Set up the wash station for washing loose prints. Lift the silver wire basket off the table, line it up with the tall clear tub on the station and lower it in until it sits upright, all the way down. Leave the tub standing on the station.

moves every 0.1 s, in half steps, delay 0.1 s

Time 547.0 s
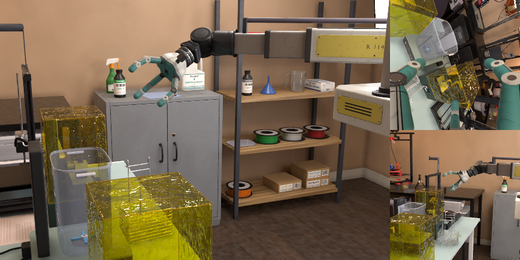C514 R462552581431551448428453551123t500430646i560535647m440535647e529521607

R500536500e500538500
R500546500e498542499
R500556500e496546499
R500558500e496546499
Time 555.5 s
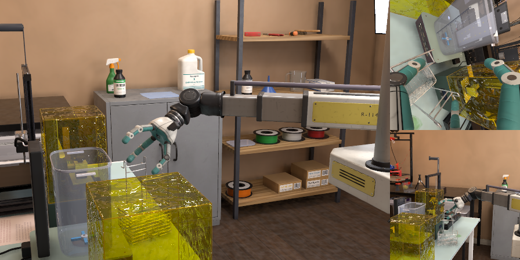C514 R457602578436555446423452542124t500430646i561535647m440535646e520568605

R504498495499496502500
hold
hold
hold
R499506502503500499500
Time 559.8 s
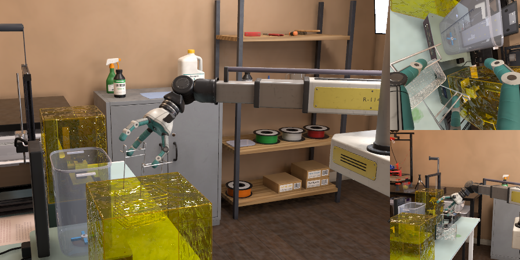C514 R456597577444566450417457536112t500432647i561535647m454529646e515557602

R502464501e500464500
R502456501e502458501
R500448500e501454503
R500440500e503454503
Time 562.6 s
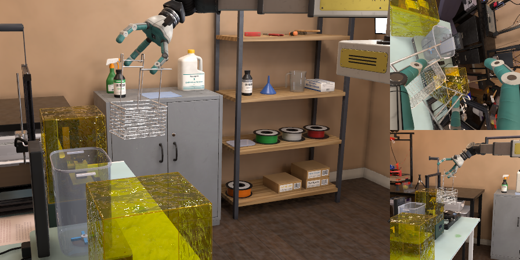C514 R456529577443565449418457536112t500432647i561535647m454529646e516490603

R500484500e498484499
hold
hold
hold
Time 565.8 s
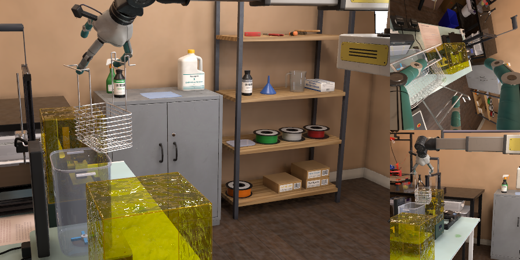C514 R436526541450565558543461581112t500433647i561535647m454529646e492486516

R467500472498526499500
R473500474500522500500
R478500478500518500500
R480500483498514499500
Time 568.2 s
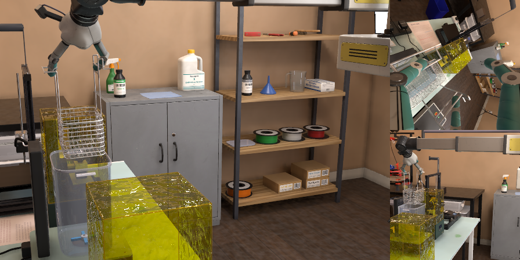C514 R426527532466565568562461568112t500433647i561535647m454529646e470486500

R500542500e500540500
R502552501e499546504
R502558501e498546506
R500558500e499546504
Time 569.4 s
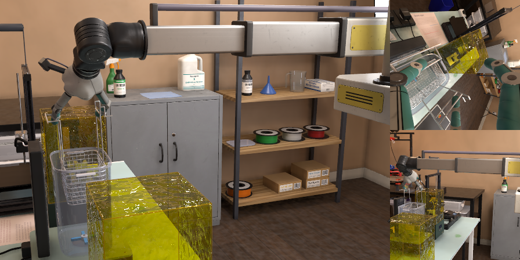C514 R425556532467567567562462569112t500433647i561535647m454529646e470514501

R502552501e500546500
R500546500e501546498
R501534498e502540494
R501520498e501524496
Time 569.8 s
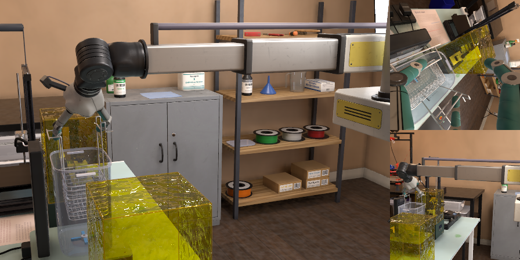C514 R425566532466566567562462568112t500433647i561535647m454529646e470524501

R502504501500500500500
hold
hold
hold
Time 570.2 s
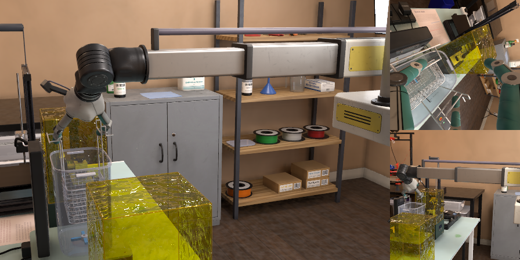C514 R426567532466566568562461568112t500433647i561535647m454529646e470527501

R500500500499500502500
R502500501499500504500
R502500501499500504500
R502500501
R502500501499500502500
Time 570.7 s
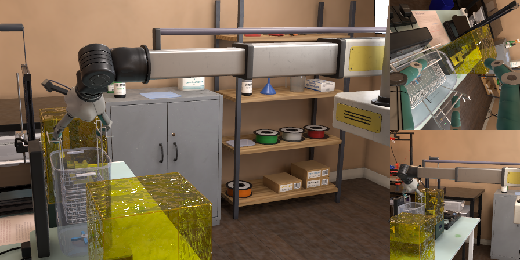C514 R426567532465565567563463569112t500433647i561535647m454529646e471527501

hold
hold
hold
hold
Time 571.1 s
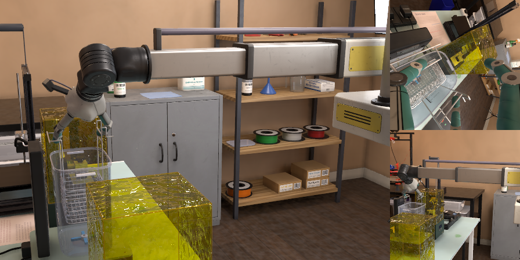C514 R426567533465565567563464569112t500433647i561535647m454529646e471527501

R500510500e501512498
R500526500e501528498
R500544500e500540500
R500552500e499546502
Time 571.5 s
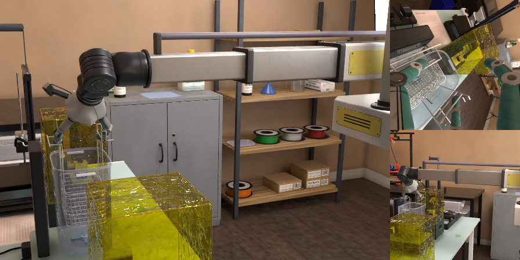C514 R426571532465565567563464569112t500433647i561535647m454529646e471529501

R502550501e499548502
R502542501e501546498
R500526500e501530498
hold
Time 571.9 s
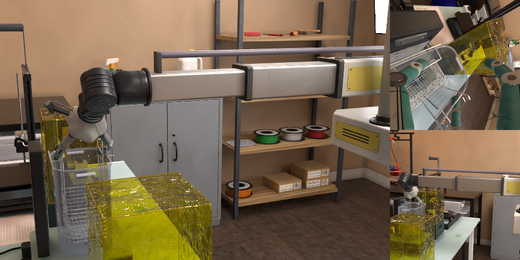C514 R426579533465565567563464569112t500433647i561535647m454529646e471539501

hold
hold
hold
Rt500496500m496502500
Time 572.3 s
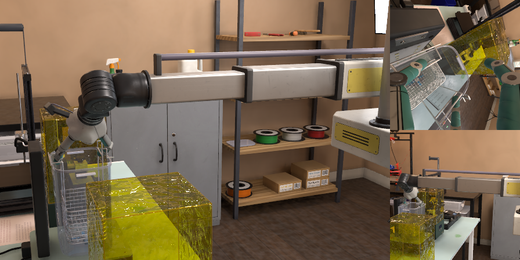C514 R426581532464565567563464569112t500433647i561535647m454529646e471540501

Rt500497501m493504500
Rt500498501m491505500
Rt500497500m492506499
Rt500494499
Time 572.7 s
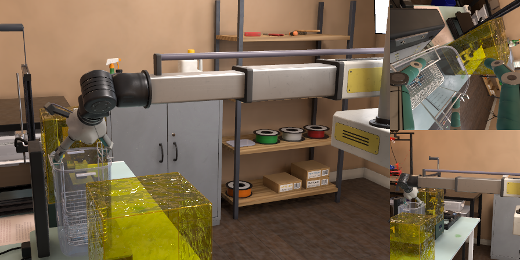C514 R426580532464565567563464569116t500430648i561535647m450531647e471540501

Rt500492498
Rt500490497m495504498
Rt500488497
Rt500488496m495505498
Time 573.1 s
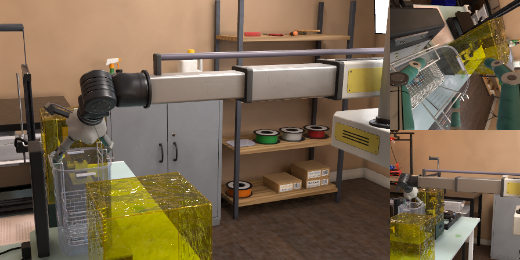C514 R426580533465565567563464569117t500428647i561535647m451530646e471540501

R501500498t500488496m494505499
hold
hold
R501498498501500503500
R501494498503500503500
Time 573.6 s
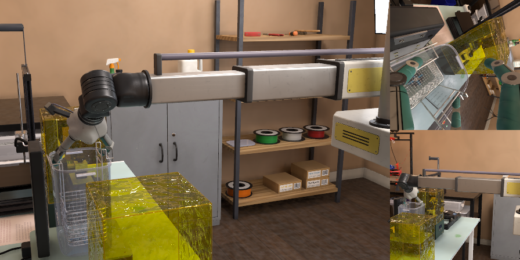C514 R426580533465565567563463569118t500425646i561535647m453530646e471540501

R501490498507500504500
R502484501509500505500
R502480501510500507500
R503474499510500507500t500504502m501498501
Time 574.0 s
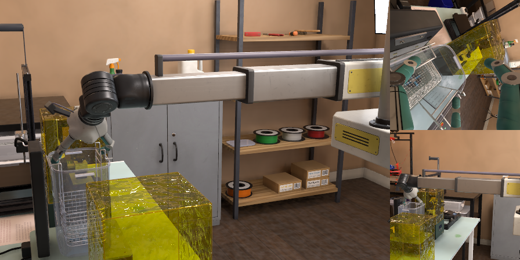C514 R426579533464561570564461567124t500420645i561535647m450533646e472541499

R504470495514500509500t500508504
R507464492518500510500t500507503m503496501
R512464483520500511500t500503501m500498501
R517462474518500510500m499499500
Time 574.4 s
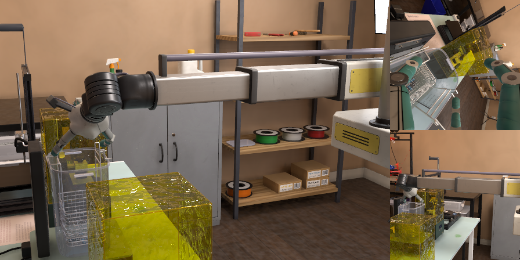C514 R427572532460552576566459563120t500424647i561535647m450531646e475540496

R521466461516500509500
R525472454513500506500
R525480454509500505500
R524486457508500502500m499500500
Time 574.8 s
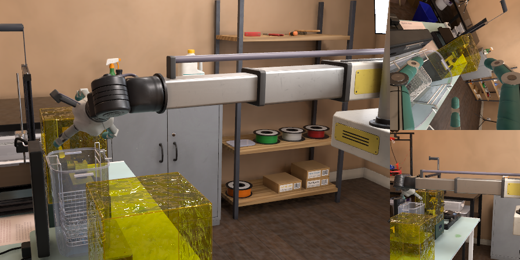C514 R431566524457541581568456558120t500425647i561535647m449530647e480540487

R516492469
R511496480
R505500491
hold
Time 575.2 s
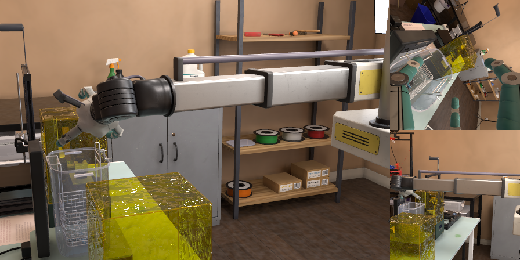C514 R434564518457538582569455557120t500425647i561535647m448530647e483540480

R500500500
hold
hold
hold
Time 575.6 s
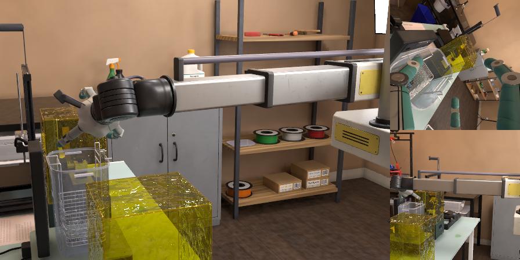C514 R435564517457538582569455557120t500425647i561535647m448530647e483540479

hold
hold
hold
hold
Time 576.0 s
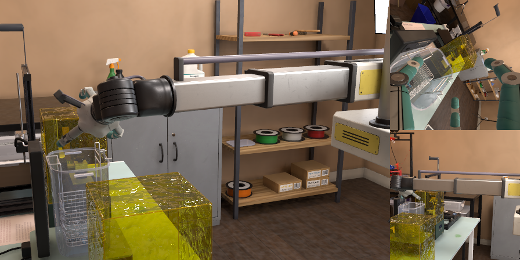C514 R435564517457538582569455557120t500425647i561535647m448530647e483540479

done
